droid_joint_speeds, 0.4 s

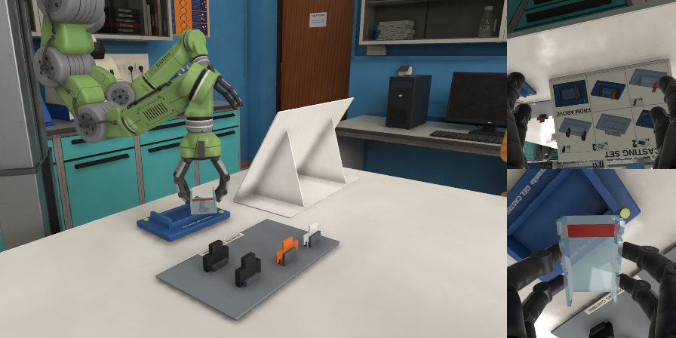R joints 43 -19 46 89 114 155 80, 336 -431 984, 0 0 -100, 99 -15 0, 52, tips 18 -34 146, 18 34 146, -18 34 146, -18 -34 146. L joints -10 -14 55 91 152 141 -11, 484 18 1129, 24 -48 -85, 93 35 7, 126, tips 18 74 147, 18 -74 147, -18 -74 147, -18 74 147. Torso joints 842. Base. Camera 179 -1302 1297, 30 91 -28, 95 -31 0

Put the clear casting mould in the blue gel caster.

[-0.01, -0.08, -0.11, 0.23, -0.13, 0.16, 0.57, 0.71, 0.000, 0.000, 0.000, 0.000, 0.000, 0.000, 0.000, 0.000, 0.000, 0.000, 0.000, 0.000, 0.00, 0.00, 0.00, 0.00, 0.00, 0.00, 0.00, 0.00, 0.000, 0.000, 0.000, 0.000, 0.000, 0.000, 0.000, 0.000, 0.000, 0.000, 0.000, 0.000, 0.000, 0.000, 0.000, 0.000]
